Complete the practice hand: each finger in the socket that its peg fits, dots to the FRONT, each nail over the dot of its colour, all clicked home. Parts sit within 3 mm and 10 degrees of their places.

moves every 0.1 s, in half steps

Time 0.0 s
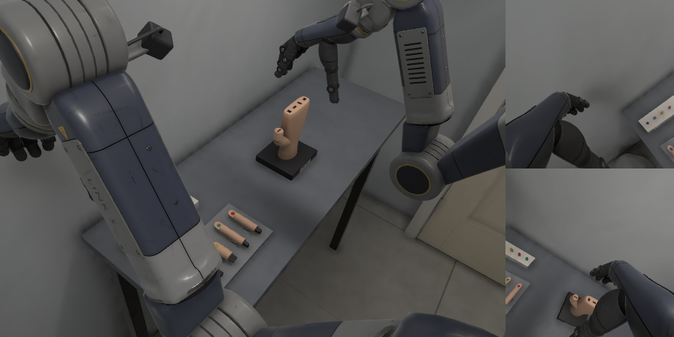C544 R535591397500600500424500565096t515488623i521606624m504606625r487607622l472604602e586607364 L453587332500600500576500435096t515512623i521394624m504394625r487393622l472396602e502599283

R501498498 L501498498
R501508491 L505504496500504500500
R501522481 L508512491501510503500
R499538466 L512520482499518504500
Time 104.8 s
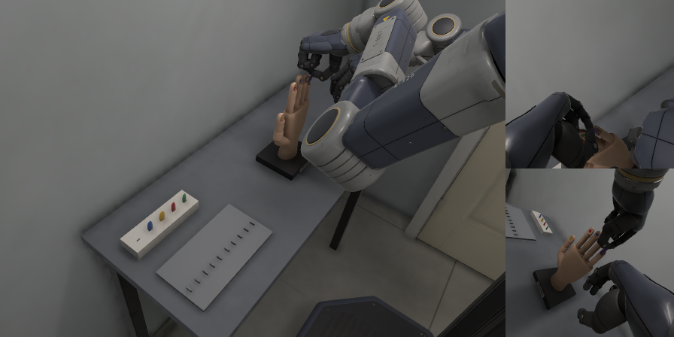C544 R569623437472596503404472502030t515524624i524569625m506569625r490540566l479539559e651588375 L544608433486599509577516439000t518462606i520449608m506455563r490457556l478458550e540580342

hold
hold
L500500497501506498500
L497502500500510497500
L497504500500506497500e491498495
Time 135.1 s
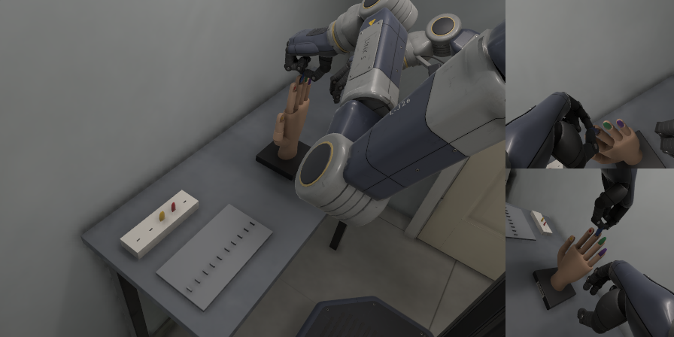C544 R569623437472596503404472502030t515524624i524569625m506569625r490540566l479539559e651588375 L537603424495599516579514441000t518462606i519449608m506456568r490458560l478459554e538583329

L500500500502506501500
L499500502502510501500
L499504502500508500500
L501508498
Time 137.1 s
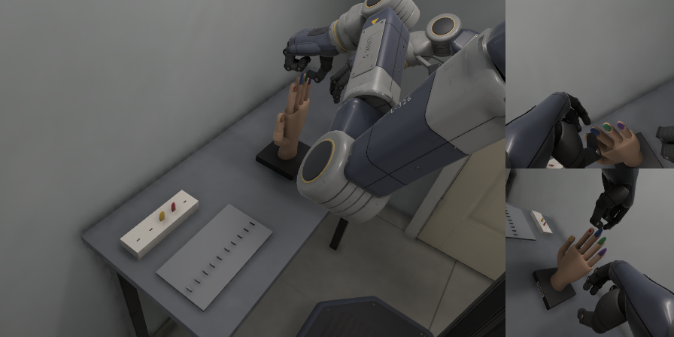C544 R569623437472596503404472502030t515524624i524569625m506569625r490540566l479539559e651588375 L537602424494598517582514445006t518469606i518439608m506457570r490459562l478460556e538583331

L512486491r500501503l500500502
L516494489m500500502
L519498489m500499502r500500502
Ll501500501
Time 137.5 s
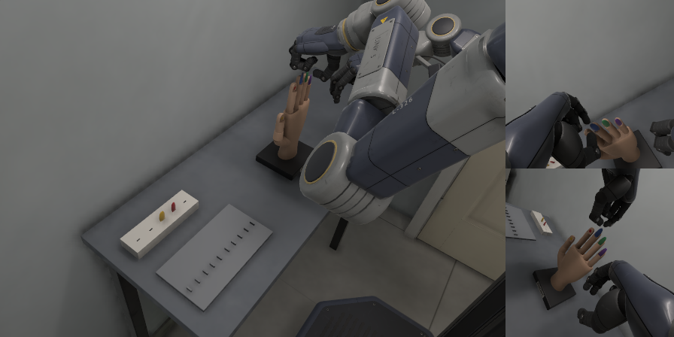C544 R569623437472596503404472502030t515524624i524569625m506569625r490540566l479539559e651588375 L540601423494598517582515445006t518468606i518437608m506457573r490460565l478460558e539583331

L505500496
Ll500501501
Ll500501501
hold
L501506498501500498500
L501512498
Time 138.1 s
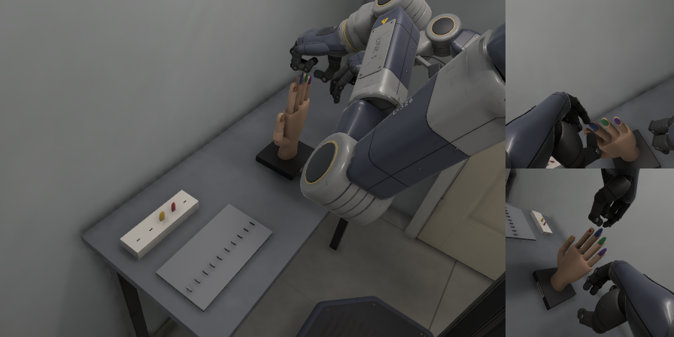C544 R569623437472596503404472502030t515524624i524569625m506569625r490540566l479539559e651588375 L541601423494598517582514445006t518468606i518437608m506457574r490460566l478461559e540584330

L501510498
L501506498
L501508498
L501508498
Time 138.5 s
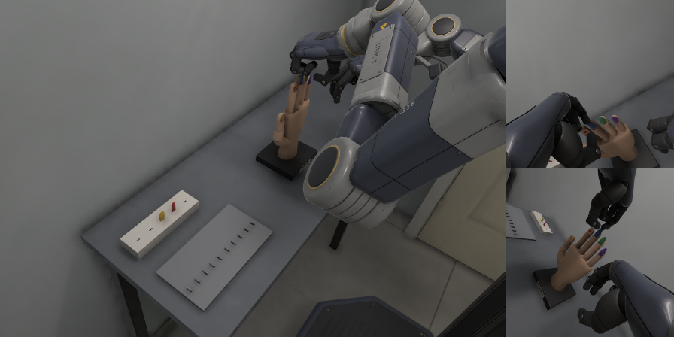C544 R569623437472596503404472502030t515524624i524569625m506569625r490540566l479539559e651588375 L541603423494598518582514445006t518468606i518437607m506457574r490460566l478461559e540584329

hold
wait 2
L502504497
L501496496i499499502
L501486496e491494505
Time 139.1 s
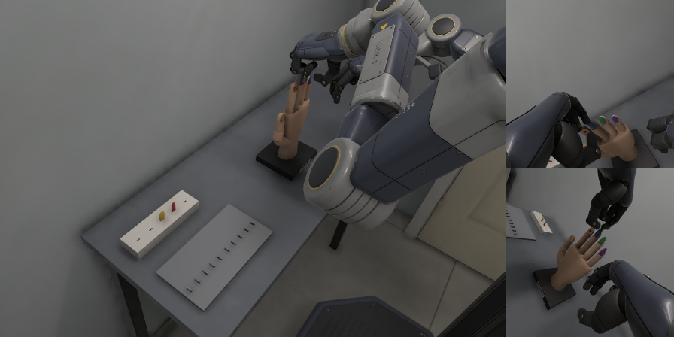C544 R569623437472596503404472502030t515524624i524569625m506569625r490540566l479539559e651588375 L541603423494598517582514445006t518468606i518437608m506457574r490460566l478461559e540584329

L499478489e489496501
L497474475i500501500
L489480449i500501499
L479490429497498500500
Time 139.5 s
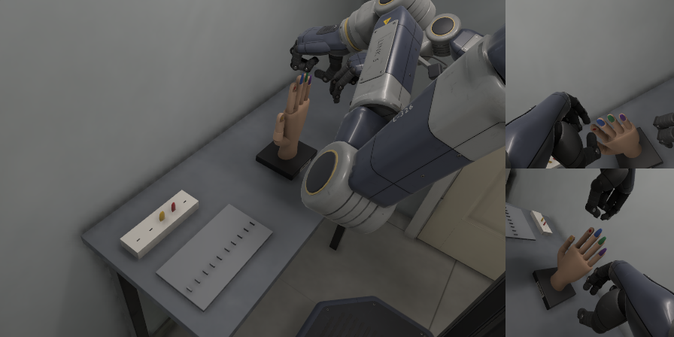C544 R569623437472596503404472502030t515524624i524569625m506569625r490540566l479539559e651588375 L539598417495598517582514445006t518468606i518437608m506456574r490460566l478461559e540585326

L459510428
L439530438498500499500e553524422
L427542451498500499500
L423548459497498500500
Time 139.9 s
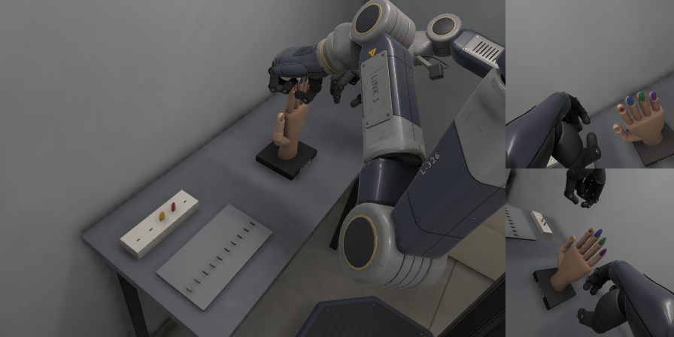C544 R569623437472596503404472502030t515524624i524569625m506569625r490540566l479539559e651588375 L527604403495599516583513445006t518468606i518437608m506456574r490460566l478461559e552591309

L422550460497498500500
L422550460497500500500
L425550460497500500500
L426548458497498500500
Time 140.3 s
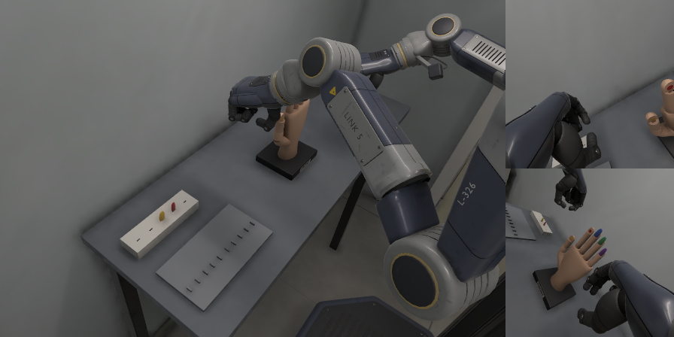C544 R569623437472596503404472502030t515524624i524569625m506569625r490540566l479539559e651588375 L510615395496599513583511445006t518468606i518437608m506456574r490460566l478461559e565593305

L425548457
L425548457497498500500
L424548454e475496486
L424548454e467494480
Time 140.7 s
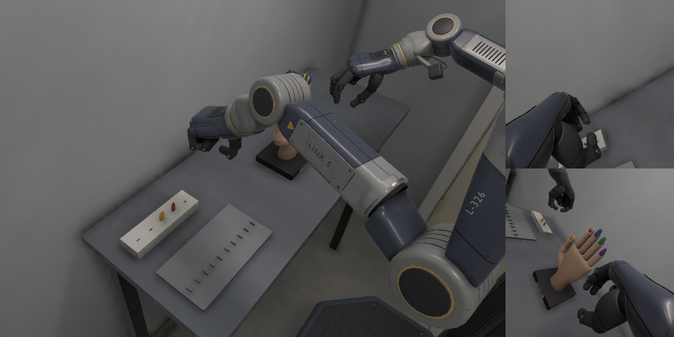C544 R569623437472596503404472502030t515524624i524569625m506569625r490540566l479539559e651588375 L493626385496599511584509446006t518468606i518437608m506456574r490460566l478461559e563593304

L426550455498498499500
L431550462
L445550470499500502500
L460550477499500502500
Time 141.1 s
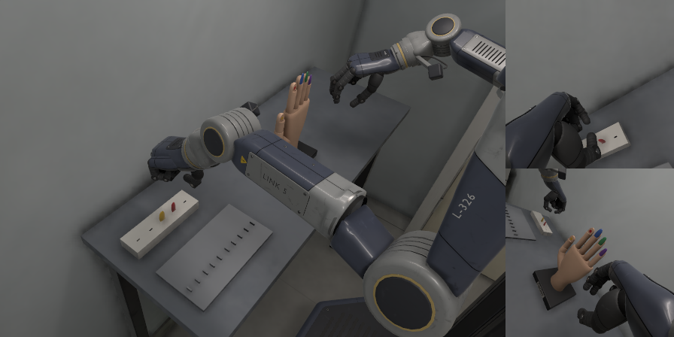C544 R569623437472596503404472502030t515524624i524569625m506569625r490540566l479539559e651588375 L477638377496599510584508446006t518468606i518437608m506456574r490460566l478461559e554591300

L480544487
L493534492
L500518497
L503504500
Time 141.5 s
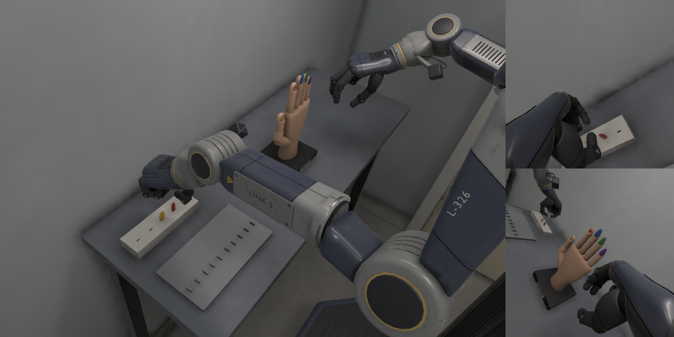C544 R569623437472596503404472502030t515524624i524569625m506569625r490540566l479539559e651588375 L474646375496599510584508446006t518468606i518437608m506456574r490460566l478461559e552590299

hold
hold
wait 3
L502498501
hold
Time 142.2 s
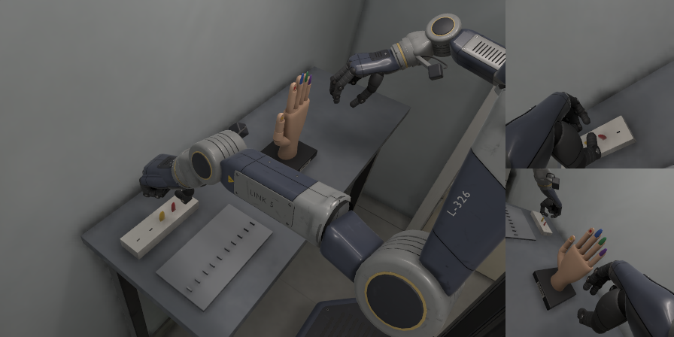C544 R569623437472596503404472502030t515524624i524569625m506569625r490540566l479539559e651588375 L474646375496599510584508446006t518468606i518437608m506456574r490460566l478461559e552590300

hold
hold
L501514498
L500528497
L498534499
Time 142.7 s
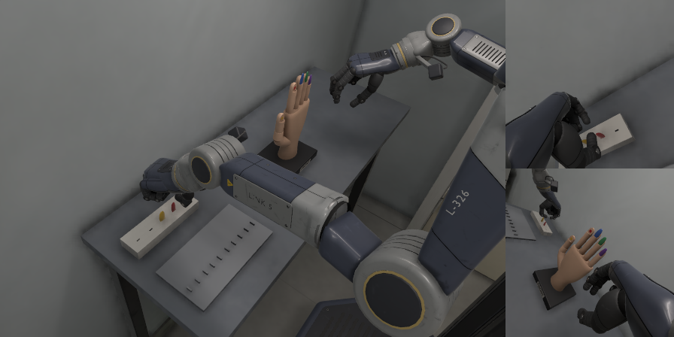C544 R569623437472596503404472502030t515524624i524569625m506569625r490540566l479539559e651588375 L474649375496599510584508446006t518468606i518437608m506456574r490460566l478461559e552590300

L498532499
L498528499
L501522498
L501512498
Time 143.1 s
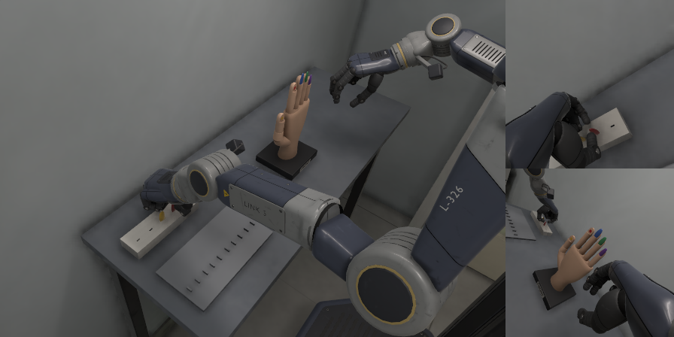C544 R569623437472596503404472502030t515524624i524569625m506569625r490540566l479539559e651588375 L474656375496599510584508446006t518468606i518437608m506456574r490460566l478461559e550590301

hold
L503498500
L503498500
Lt500496500i501504500
L503498500i501505500
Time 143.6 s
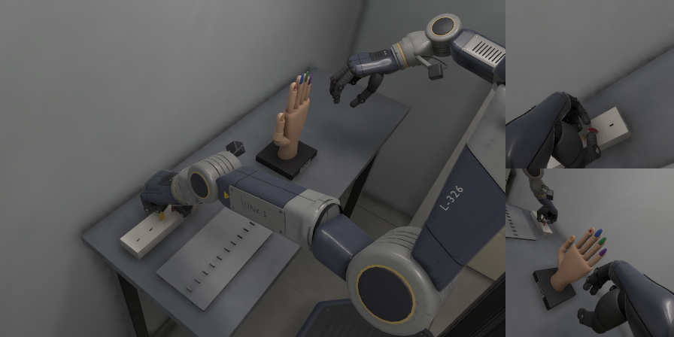C544 R569623437472596503404472502030t515524624i524569625m506569625r490540566l479539559e651588375 L474656375496599510584508446005t518468606i518438608m506456574r490460566l478461559e550590301

Li501505500
L503496500t499498500i500505500
Li500505500
Lt499498500i500505500
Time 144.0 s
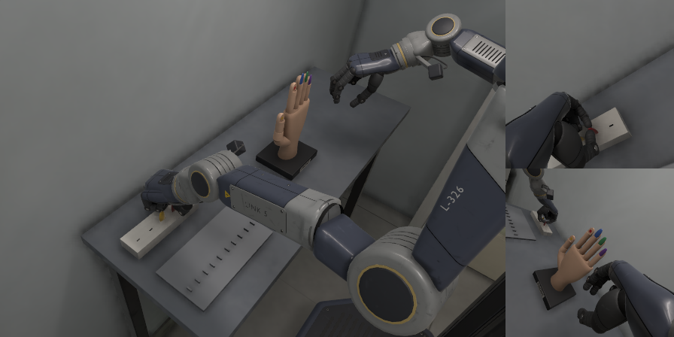C544 R569623437472596503404472502030t515524624i524569625m506569625r490540566l479539559e651588375 L474656375496599510584508446000t517464606i519445608m506456574r490460566l478461559e551590301

Lt500498500i501505499
Lt500497500
Lt500496500
Lt501500499
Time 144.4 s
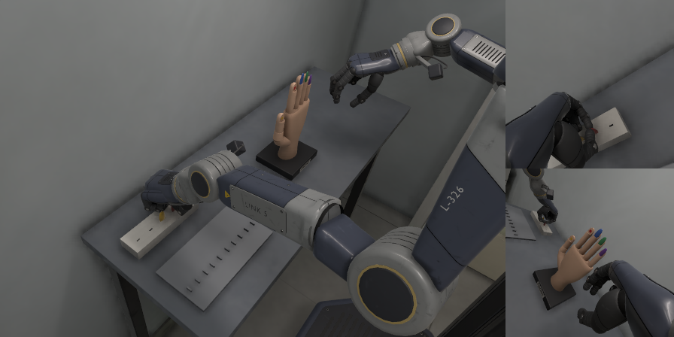C544 R569623437472596503404472502030t515524624i524569625m506569625r490540566l479539559e651588375 L474656375496599510584508446000t517462607i519448608m506456574r490460566l478461559e551590301

Lt501498498i500504498m500500498r500500498l501500499
L503488500t501497497m500500497r500500497l501500497
L503478500t501495498i501504498m500500497e499498494
L503474500t500495498i501504498m500500497r500500497l501500497
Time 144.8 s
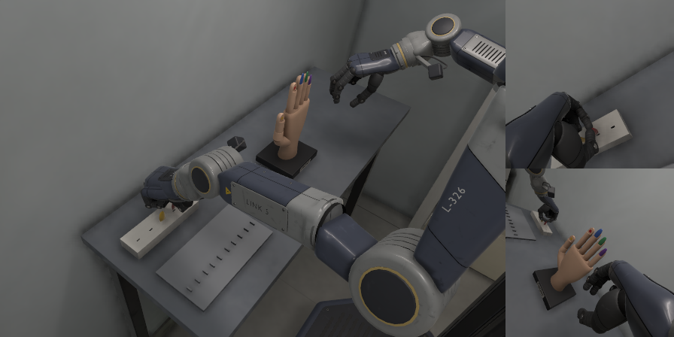C544 R569623437472596503404472502030t515524624i524569625m506569625r490540566l479539559e651588375 L474653375496599510584508446000t518462606i519449608m506456571r490460563l479461556e551590300

L503476500m500500497r500500497
L503484500m500500497l500500498
Lm500500497r500500497l500500498
L500498500
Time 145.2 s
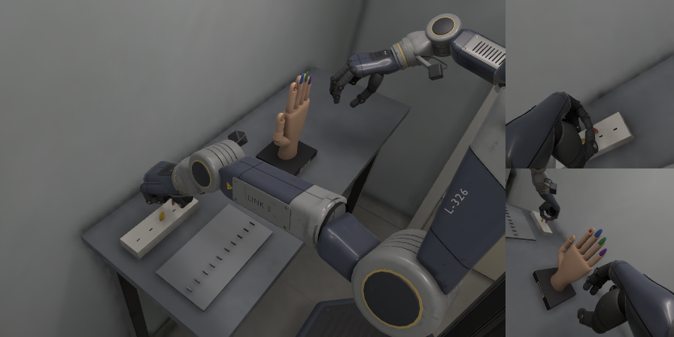C544 R569623437472596503404472502030t515524624i524569625m506569625r490540566l479539559e651588375 L474650375496599510584508446000t517462606i520449608m506456567r490460560l479460554e552590300

Lm500500497r500499497l500499498
L501496498
L504482501
L510464503m500499498r500499498l500499499
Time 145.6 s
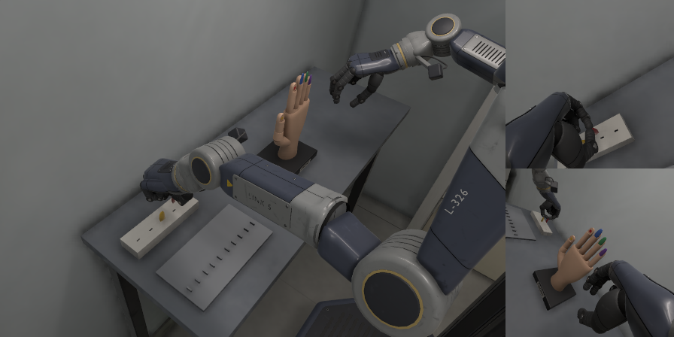C544 R569623437472596503404472502030t515524624i524569625m506569625r490540566l479539559e651588375 L475648375496599510584508446000t517462606i520449608m506456564r490459558l479459552e552590300

L525448510
L543440520500502503500
L559442528r500498499
L572446531
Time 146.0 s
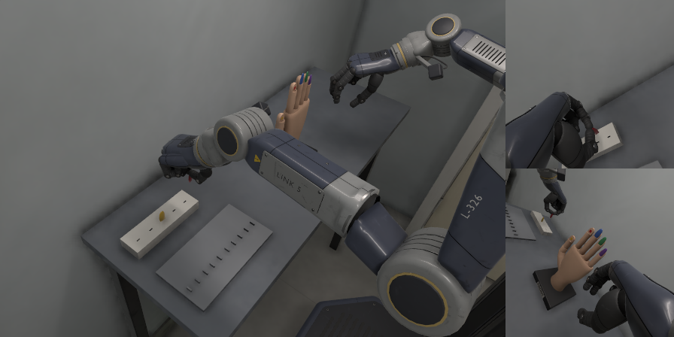C544 R569623437472596503404472502030t515524624i524569625m506569625r490540566l479539559e651588375 L485635380495599510583510446000t517462606i520449608m506455563r490458556l478459551e560592302

L576448533500502500500
L576446536502502501500
L579446535502502501500
L582446535
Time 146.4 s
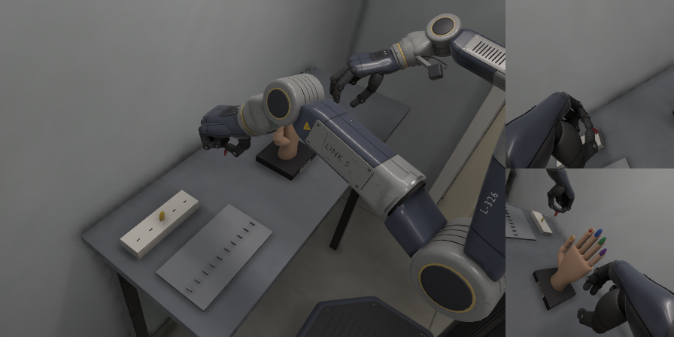C544 R569623437472596503404472502030t515524624i524569625m506569625r490540566l479539559e651588375 L502623388494599511583511445000t517461606i520449608m506455563r490457556l478459551e572593307

L582448535502502501500
L580450534
L578450533500502500500e459500488
L576448533500504500500e408496485
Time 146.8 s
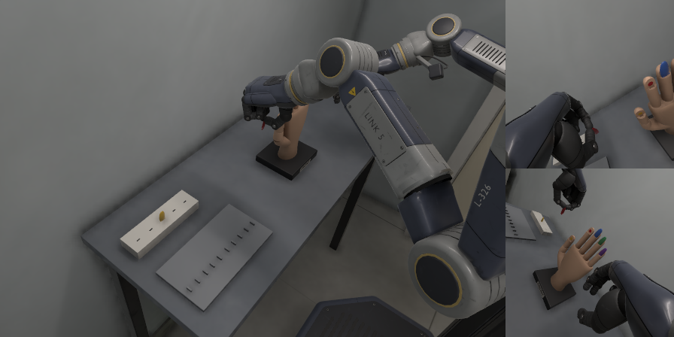C544 R569623437472596503404472502030t515524624i524569625m506569625r490540566l479539559e651588375 L519612396493599512582512444000t517461606i520449608m506455563r490457556l478459551e571593307

L574448535e386490501
L571450539502502501500e388482530
L561462555502502501500e396476559
L550476569502502501500e413470580
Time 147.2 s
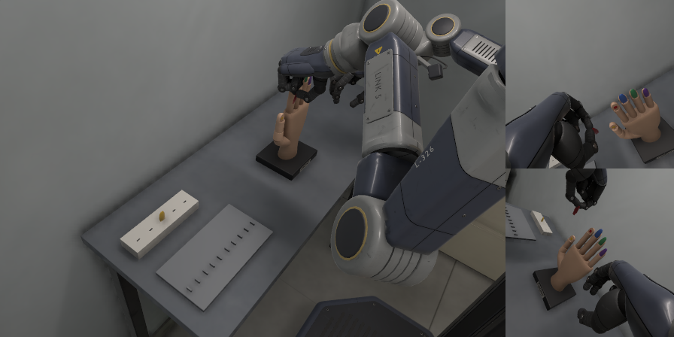C544 R569623437472596503404472502030t515524624i524569625m506569625r490540566l479539559e651588375 L533603407492599513581514443000t517461606i520449608m506455563r490457556l478459551e548590312

L533490568
L516502558500502500500
L499508540
L490512523
